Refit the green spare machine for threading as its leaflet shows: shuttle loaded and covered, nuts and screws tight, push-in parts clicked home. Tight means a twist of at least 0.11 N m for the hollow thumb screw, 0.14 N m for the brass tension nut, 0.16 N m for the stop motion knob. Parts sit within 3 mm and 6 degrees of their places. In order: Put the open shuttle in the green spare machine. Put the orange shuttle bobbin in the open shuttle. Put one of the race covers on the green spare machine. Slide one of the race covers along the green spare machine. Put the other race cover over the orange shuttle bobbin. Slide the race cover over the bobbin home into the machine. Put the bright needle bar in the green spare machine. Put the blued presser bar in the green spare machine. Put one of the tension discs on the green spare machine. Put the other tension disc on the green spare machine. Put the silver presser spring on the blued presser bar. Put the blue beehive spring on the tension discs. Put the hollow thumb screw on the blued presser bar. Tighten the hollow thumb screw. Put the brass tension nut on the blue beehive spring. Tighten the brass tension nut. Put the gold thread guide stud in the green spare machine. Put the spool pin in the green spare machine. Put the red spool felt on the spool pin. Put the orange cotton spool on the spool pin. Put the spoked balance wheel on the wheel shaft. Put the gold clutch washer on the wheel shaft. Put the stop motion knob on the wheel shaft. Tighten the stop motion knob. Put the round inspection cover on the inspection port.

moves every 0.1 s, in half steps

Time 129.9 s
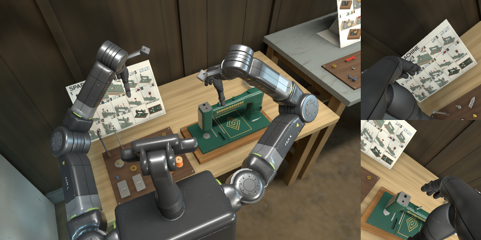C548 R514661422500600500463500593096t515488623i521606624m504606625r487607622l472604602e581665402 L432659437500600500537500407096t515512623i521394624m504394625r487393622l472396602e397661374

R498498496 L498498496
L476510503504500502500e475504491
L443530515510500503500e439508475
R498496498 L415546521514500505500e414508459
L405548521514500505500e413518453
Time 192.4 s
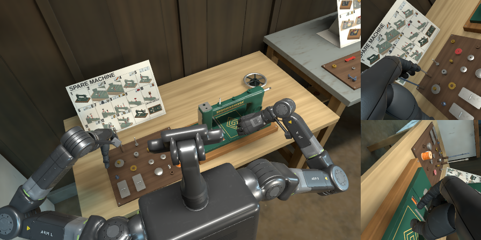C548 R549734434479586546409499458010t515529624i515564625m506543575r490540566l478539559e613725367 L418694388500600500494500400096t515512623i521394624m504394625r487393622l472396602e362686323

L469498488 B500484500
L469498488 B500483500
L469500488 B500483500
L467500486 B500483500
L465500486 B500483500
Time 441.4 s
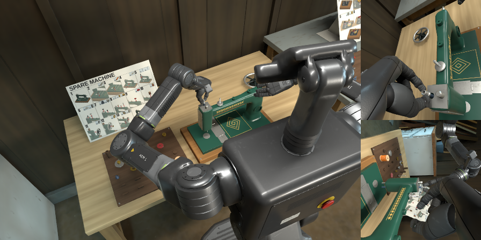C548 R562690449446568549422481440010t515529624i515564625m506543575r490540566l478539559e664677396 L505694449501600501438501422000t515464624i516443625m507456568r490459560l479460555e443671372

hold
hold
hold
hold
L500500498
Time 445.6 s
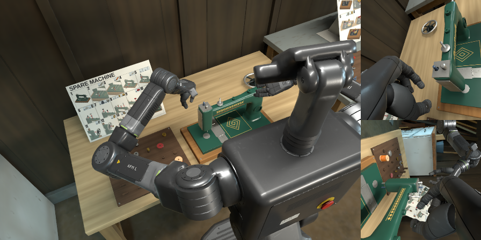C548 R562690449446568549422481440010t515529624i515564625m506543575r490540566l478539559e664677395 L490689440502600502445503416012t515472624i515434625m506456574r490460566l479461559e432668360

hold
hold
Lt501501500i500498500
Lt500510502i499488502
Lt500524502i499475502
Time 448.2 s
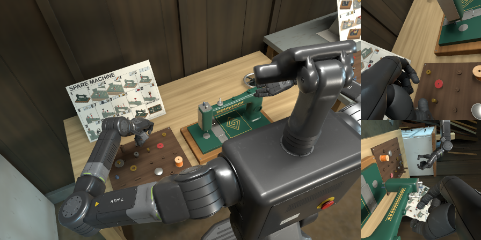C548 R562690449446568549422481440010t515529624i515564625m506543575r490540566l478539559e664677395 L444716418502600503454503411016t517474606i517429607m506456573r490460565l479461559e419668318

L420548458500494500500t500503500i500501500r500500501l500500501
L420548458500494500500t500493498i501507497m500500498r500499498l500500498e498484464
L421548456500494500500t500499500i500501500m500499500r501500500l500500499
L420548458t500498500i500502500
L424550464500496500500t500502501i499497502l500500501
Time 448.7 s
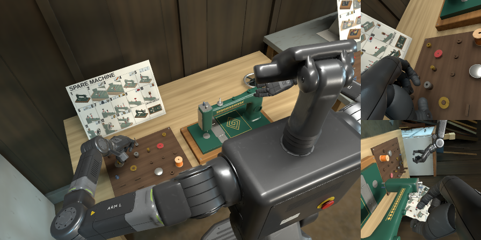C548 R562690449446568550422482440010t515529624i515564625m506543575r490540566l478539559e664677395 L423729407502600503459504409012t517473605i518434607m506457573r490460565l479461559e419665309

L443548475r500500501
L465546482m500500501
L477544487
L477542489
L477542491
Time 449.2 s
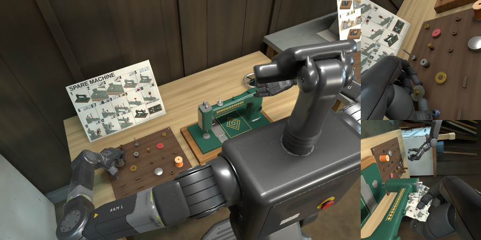C548 R562690449446568550422482440010t515529624i515564625m506543575r490540566l478539559e664677395 L410743401502600503460504408015t517474606i517432608m506456574r490460566l479461559e421670309

L475544489
L477542489
L479540487
L488526493
hold
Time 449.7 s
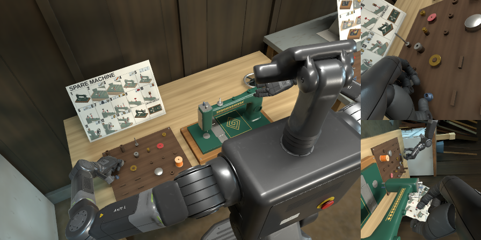C548 R562690449446568550422482440010t515529624i515564625m506543575r490540566l478539559e664677395 L405753398502600503460504408015t517474606i517432608m506456574r490460566l479461559e423676312

L500498500
hold
hold
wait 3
L502498504
hold
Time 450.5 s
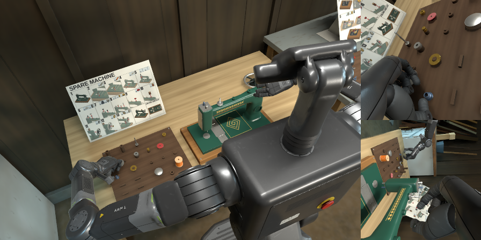C548 R562690449446568550422482440010t515529624i515564625m506543575r490540566l478539559e664677395 L405753398502600503460504408015t517474606i517432608m506456574r490460566l479461559e423676312

hold
hold
L500506500
L498514502
L496518502
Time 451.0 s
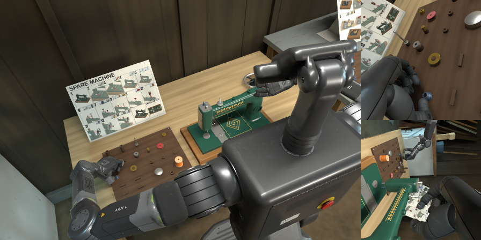C548 R562690449446568550422482440010t515529624i515564625m506543575r490540566l478539559e664677395 L405755399502600503460504408015t517474606i517432608m506456574r490460566l479461559e424677313

L496516502
L498514500
L500516500
L500516500
L502514500
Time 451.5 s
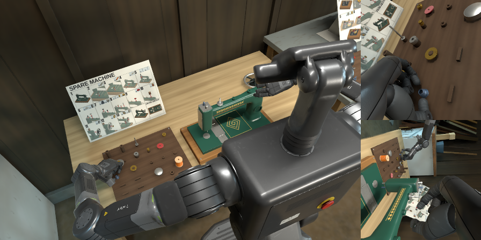C548 R562690449446568550422482440010t515529624i515564625m506543575r490540566l478539559e664677395 L404760399502600503460504408015t517474606i517432608m506456574r490460566l479461559e425680315

L502508500
hold
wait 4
L500500500
L500502500
L500502500
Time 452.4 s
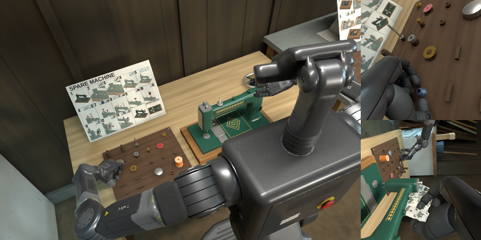C548 R562690449446568550422482440010t515529624i515564625m506543575r490540566l478539559e664677395 L404761399502600503460504408015t517474606i517432608m506456574r490460566l479461559e426681316

Le496494500
hold
L500500500
hold
L502502502
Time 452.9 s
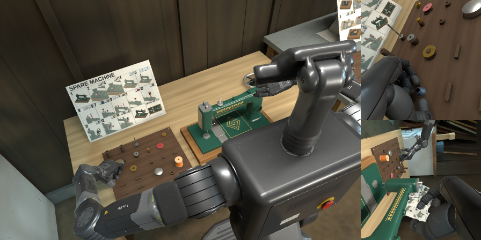C548 R562690449446568550422482440010t515529624i515564625m506543575r490540566l478539559e664677395 L404761399502600503460504408015t517474606i517432608m506456574r490460566l479461559e425680316

hold
L500502500
L500498500
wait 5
Lt501495500i501506500
Lt501489500i502511500
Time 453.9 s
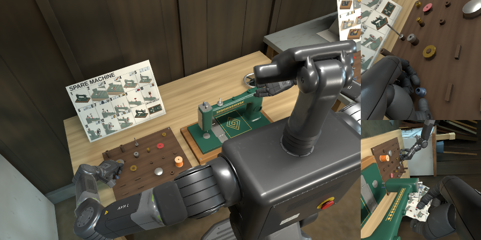C548 R562690449446568550422482440010t515529624i515564625m506543575r490540566l478539559e664677395 L404761399502600503460504408014t517474606i517433608m506456574r490460566l479461559e425680316

Lt500498500i500502499m500500499r500500499
L500500500t500497499i500502498m500500497r500500497l500499498
Lt500499499i500501498l501500497
L502500500m500500497r500500497l501500497
Lt500498499m500500497r500500497l501500498
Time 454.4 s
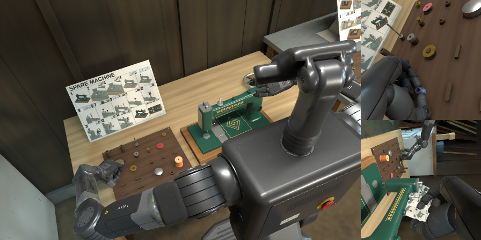C548 R562690449446568550422482440010t515529624i515564625m506543575r490540566l478539559e664677395 L404762399502600503460504408004t517467606i518439606m506456571r490460563l479461557e426681316

L500500500t500498499i500503500m500500497l500500498
L500502500m500500497r500500497l500500498
Lt500497499m500500497r500500497l500500498
Lm500500497l500499498
Lm500500497r499499498
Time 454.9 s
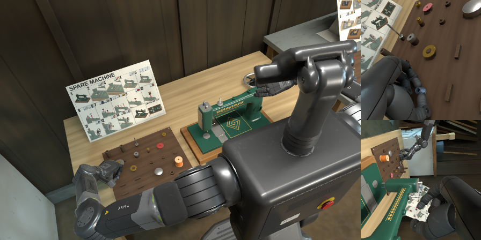C548 R562690449446568550422482440010t515529624i515564625m506543575r490540566l478539559e664677395 L404761399502600503460504408004t517467606i518439607m506456566r491460559l479460554e426681316

Lm500499498l500499499
hold
Lr500498499l500499499
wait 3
L500492500
L500486500
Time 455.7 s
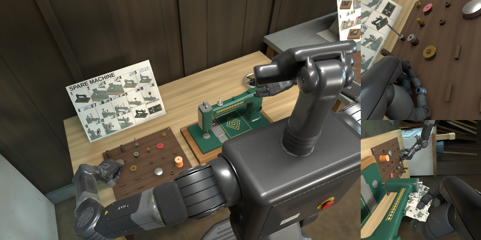C548 R562690449446568550422482440010t515529624i515564625m506543575r490540566l478539559e664677395 L404761399502600503460504408004t517467606i518439608m506455564r490458557l478459552e425680316

L500480500i501504498
L502480500
L502478500
L502480500
hold
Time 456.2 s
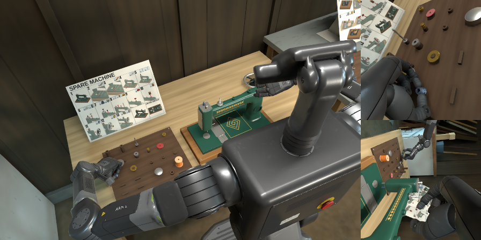C548 R562690449446568550422482440010t515529624i515564625m506543575r490540566l478539559e664677395 L404756399502600503460503408004t517467606i518440607m506455564r490458557l478459552e424678314

hold
L500498500
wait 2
L521464509500498500500
L541430518500496500500
L553410521
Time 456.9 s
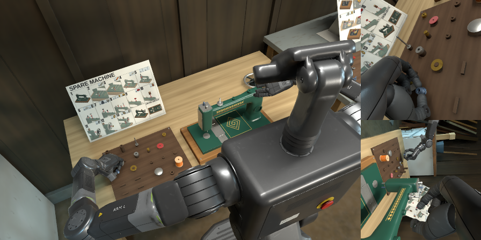C548 R562690449446568550422482440010t515529624i515564625m506543575r490540566l478539559e664677395 L408749401502600503461504408004t517467606i518440607m506455564r490458557l478459552e422673311

L557412521500498500500
L565424524500496500500
L576442528
L582452532500496498500
L584452531500496498500
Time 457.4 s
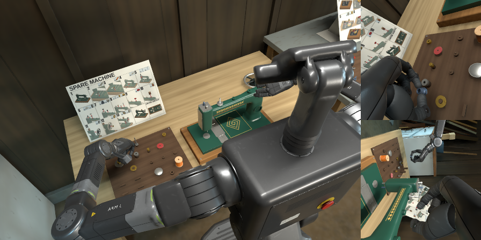C548 R562690449446568550422482440010t515529624i515564625m506543575r490540566l478539559e664677395 L426731407501600503464503407003t517467606i519441607m506455564r490458557l478459552e419666309

L584452533500496498500
L582450536500496500500t501497500i500503499e498502528
L580452536500496500500t501498500
L580452536500496500500t500498500
L496500498500500500500t500501501i500500502m500501510r500502509l501502508
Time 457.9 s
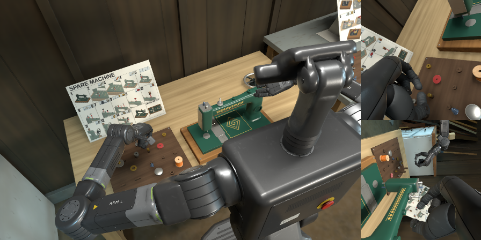C548 R562690449446568550422482440010t515529624i515564625m506543575r490540566l478539559e664677396 L447719416501600503467503406000t518463605i519444606m506455564r490458557l478459552e419667316

Li500499502l501502507
L469516486t500499500i500502500m500501506r500501505l500501504
Lt500496499i500503499m500500497r500500497l500500498
Lm500500497r500500497
Lt500502501i500498501m500500498r500500498
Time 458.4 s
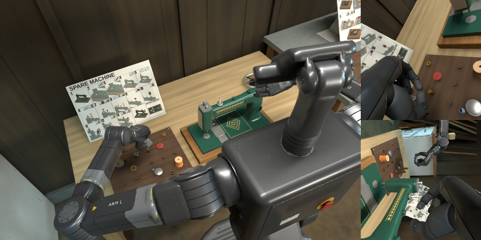C548 R562690449446568550422482440010t515529624i515564625m506543575r490540566l478539559e664677395 L442722414501600503467503406000t518461605i519446607m506457570r490460562l479460556e419666314

Lt500505504i499496503m500500499
Lt500515513i497484514m500500501
Lt499529518i495467518m500500502r500500501
Lt500537515i496460513m500501503r500500502l500500502
Lt498534506i500468503m500500504
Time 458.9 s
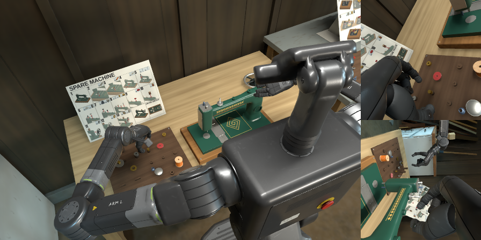C548 R562690449446568550422482440010t515529624i515564625m506543575r490540566l478539559e664677396 L442722414501600503467503406029t518483622i514420625m506457571r490460562l479461556e419666314

Lt499522499r500500502l500501502
Lt498511498i502493498r500500502l500500502
Li500496499r500500502
hold
hold
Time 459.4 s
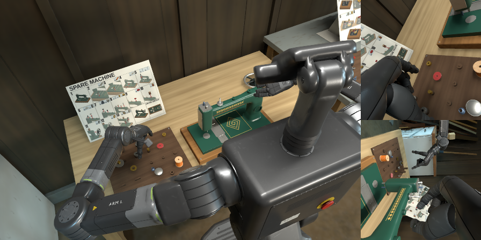C548 R562690449446568550422482440010t515529624i515564625m506543575r490540566l478539559e664677396 L442722414501600503467503406071t515512623i515395624m506457574r490460566l479461559e419666314

L502516494500506500500t500497501i500503501
L503534488498514500500t500492502i500509502
L505544484498516500500t500487501i500514501
L505542486498516500500t500487500i500514500
L505544484498518502500t500490500i500511500
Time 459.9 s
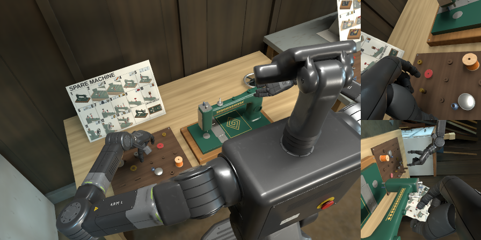C548 R562690449446568550422482440010t515529624i515564625m506543575r490540566l478539559e664677396 L443730411501600502457502410051t516499625i515409625m506457575r490460566l479461559e420668314

L505544486498518502500t500490500i500511500
L505544486498516500500t500487500i500513500
L505542486498514500500i500512500
L501538490498510500500t500490500i500512500
L500536494t500491500i500510500
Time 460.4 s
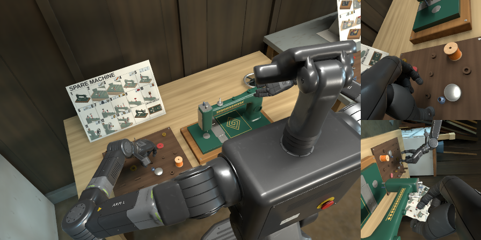C548 R562690449446568550422482440010t515529624i515564625m506543575r490540566l478539559e664677396 L444741408500600500445500416027t515484625i515426625m506457574r490460566l479461559e421672314

L500534498t500491500i500505500
L500534498t500498500i500501500
L502534498t500494498i501509498m500500499r500500499l500500499
L502534496t500499500i500502500m500499500r500500501l500500501
L502522498t500496499i500503499r500501500l501500500
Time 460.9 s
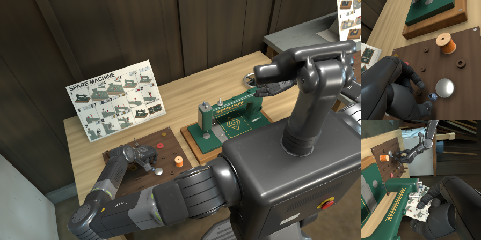C548 R562690449446568550422482440010t515529624i515564625m506543575r490540566l478539559e664677396 L444750407501600500445500416014t515475624i516435625m506457574r490460566l479461559e423677315

Lt501488498i501509498m500500498r500500498l500500499
Lt499498500i499499500m500501500r499500500l500501500
Lt500495499i500505499m500500499r500500499l500500499
Lt499505502i499493502m500500501r500500501l500500501
Lt500503501
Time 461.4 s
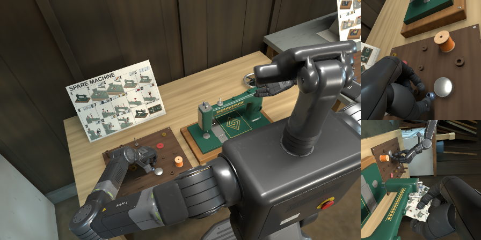C548 R562690449446568550422482440010t515529624i515564625m506543575r490540566l478539559e664677396 L444752407501600500445500416006t515469623i516439624m506457573r490460565l479461559e424677316

hold
Lt500501500
hold
L500504500
L500508500
L502510500
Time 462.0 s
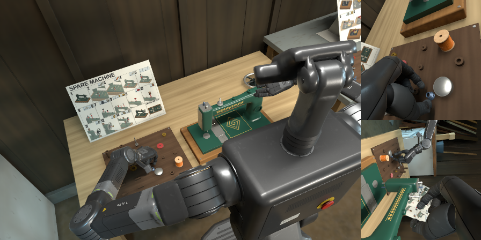C548 R562690449446568550422482440010t515529624i515564625m506543575r490540566l478539559e664677396 L444752407501600500445500416012t515472624i515434626m506457574r490460566l479461560e424678316

L502510500
L500510500
L500510500
hold
L500502498
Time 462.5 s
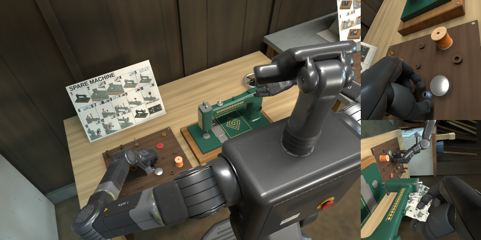C548 R562690449446568550422482440010t515529624i515564625m506543575r490540566l478539559e664677396 L445755407501600500445500416012t515472624i515434626m506457574r490460566l479461560e425679316

hold
L500500500
L500502500
hold
L500502500
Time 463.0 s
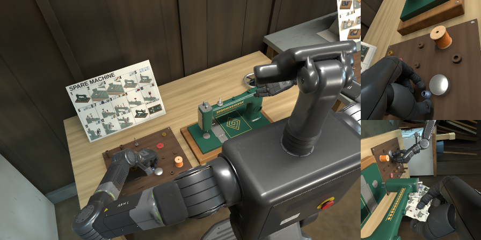C548 R562690449446568550422482440010t515529624i515564625m506543575r490540566l478539559e664677396 L445756407501600500445500416012t515472624i515434626m506457574r490460566l479461560e425679316

hold
hold
L500500500
L500502502
hold
hold
